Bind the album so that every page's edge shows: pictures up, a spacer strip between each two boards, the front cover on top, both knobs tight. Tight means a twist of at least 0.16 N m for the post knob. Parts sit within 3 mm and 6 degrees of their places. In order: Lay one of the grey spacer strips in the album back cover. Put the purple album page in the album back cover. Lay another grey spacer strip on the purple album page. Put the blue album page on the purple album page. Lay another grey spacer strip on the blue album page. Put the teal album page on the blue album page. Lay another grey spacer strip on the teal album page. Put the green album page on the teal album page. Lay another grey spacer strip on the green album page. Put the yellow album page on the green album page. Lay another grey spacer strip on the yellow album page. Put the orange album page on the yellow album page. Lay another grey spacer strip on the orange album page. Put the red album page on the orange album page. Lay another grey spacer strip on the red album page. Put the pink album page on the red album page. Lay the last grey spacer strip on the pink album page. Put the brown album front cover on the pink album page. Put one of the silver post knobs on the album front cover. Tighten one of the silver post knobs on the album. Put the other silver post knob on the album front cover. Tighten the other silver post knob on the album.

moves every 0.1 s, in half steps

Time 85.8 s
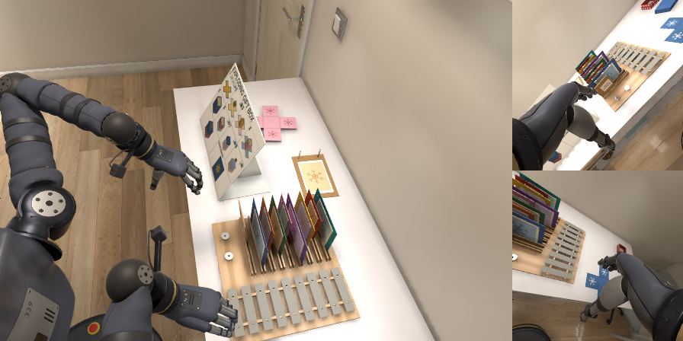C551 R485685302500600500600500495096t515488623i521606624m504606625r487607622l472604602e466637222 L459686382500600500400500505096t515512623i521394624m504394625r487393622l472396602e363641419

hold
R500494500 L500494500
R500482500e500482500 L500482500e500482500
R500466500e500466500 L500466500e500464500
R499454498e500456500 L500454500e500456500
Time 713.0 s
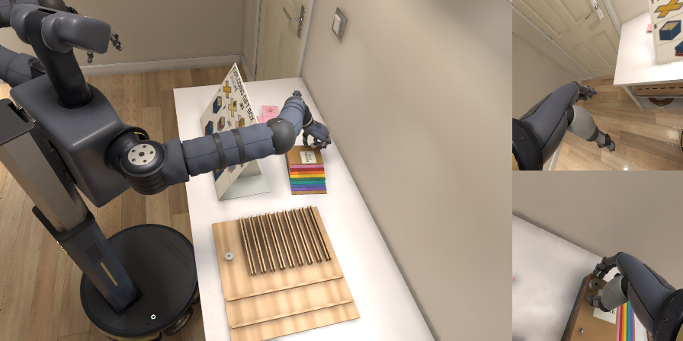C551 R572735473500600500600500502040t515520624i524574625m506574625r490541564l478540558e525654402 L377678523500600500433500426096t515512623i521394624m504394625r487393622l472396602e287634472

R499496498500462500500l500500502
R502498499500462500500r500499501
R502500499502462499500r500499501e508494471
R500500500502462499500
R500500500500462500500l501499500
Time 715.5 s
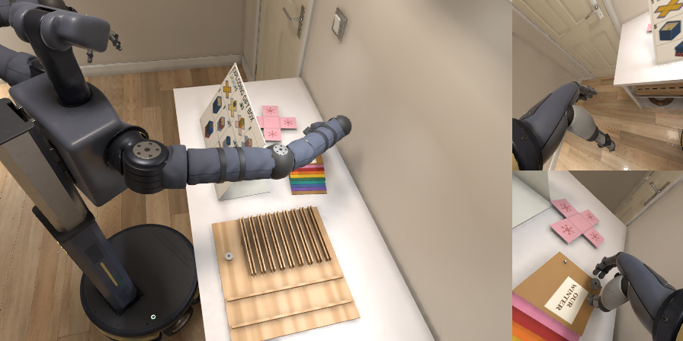C551 R572734473500600500476500597040t515520624i524574625m506574625r490540566l479539559e526671396 L377678523500600500433500426096t515512623i521394624m504394625r487393622l472396602e287633472

R501500502500478500500
hold
hold
hold
hold
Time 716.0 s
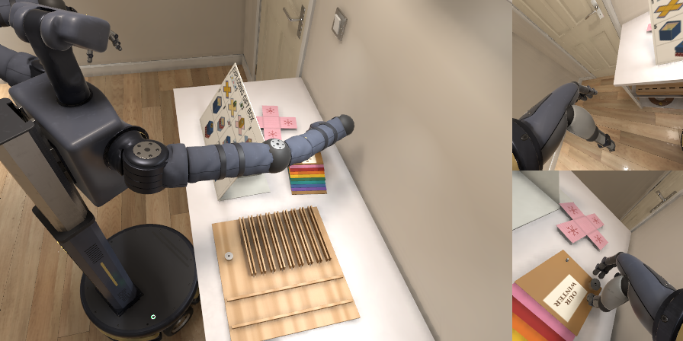C551 R572734473500600500470500595040t515520624i524574625m506574625r490540566l479539559e524672401 L377678523500600500433500426096t515512623i521394624m504394625r487393622l472396602e287633472

hold
R501498498t500504500i500496500m500497500
Ri500495500m500496500
R501498496t500504500i500495500m500496500
Rt500503500i500495500m500496500
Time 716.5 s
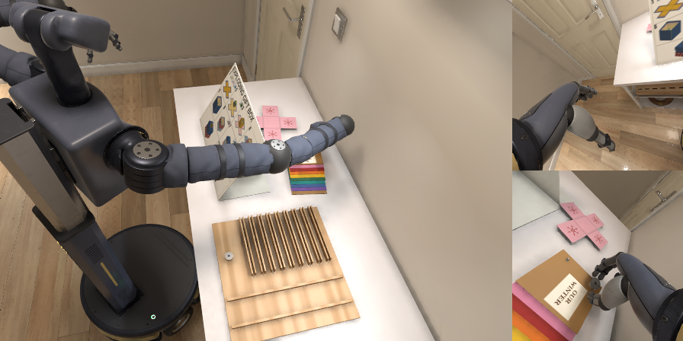C551 R573734472500600500470500595031t515524624i524569625m506570625r490540566l479539559e524672401 L377678523500600500433500426096t515512623i521394624m504394625r487393622l472396602e287633472

Rt500503500i500495500m500496500
Rt500503500i500495500m500496500
Rt500503500i500497500m500496500
Rt500503501i500501500m500496501
Rt500504500i500501499m500496500
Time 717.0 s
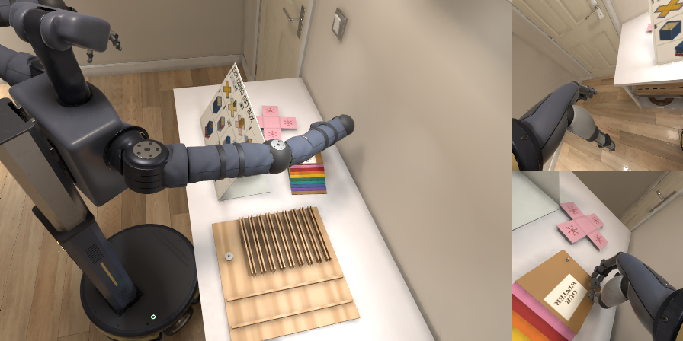C551 R573734472500600500470500595023t515528625i524566626m506565626r490540566l479539559e525672400 L377678523500600500433500426096t515512623i521394624m504394625r487393622l472396602e287633472

Rt500504500i500501500m500501500
Rt500505500
Rt500501499m500498499
R500500500500512500500t500504499i499498499m500495499r500500499l500500499e510490476
R500502500500528500500t501504499i499497499m500494499r500500497l500500497
R499500498500534500500t501506499
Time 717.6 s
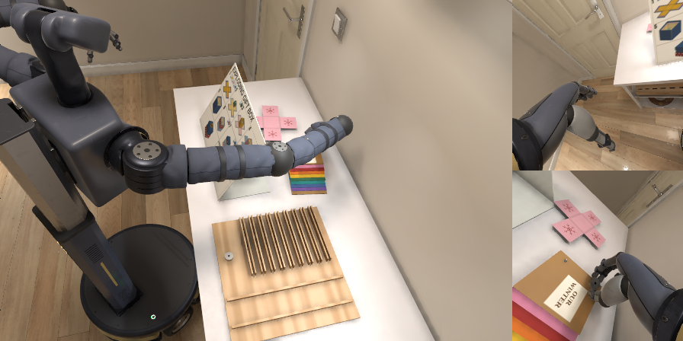C551 R573734472500600500480500598020t515530624i523566625m507564625r490540565l479539558e526670395 L377678523500600500433500426096t515512623i521394624m504394625r487393622l472396602e287634472

R499500498500534500500r500500497l501500497
R499502498500534500500t501508498i500497499m499495498r500500497l501501497
R498500501502534499500t501509497i500496499m499494498
R500500500500534500500r500500497l500500498
R500500500500532500500m500494498r500500497l500500498
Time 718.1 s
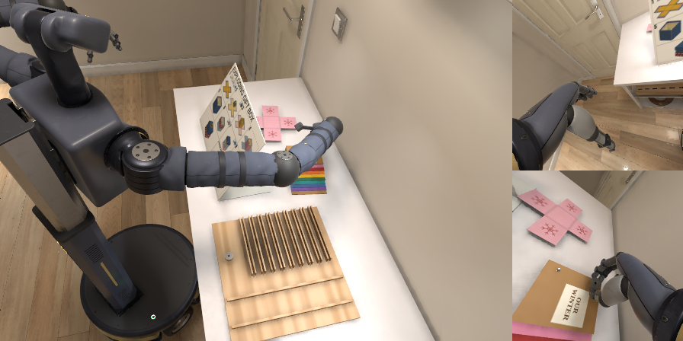C551 R573734472500600500511500599018t515531624i524565625m506563625r490540561l479540554e528667386 L377678523500600500433500426096t515512623i521394624m504394625r487393622l472396602e287634472

R500500500500520500500i499496499
hold
Rr500501498l500501499
hold
R500500500500502500500
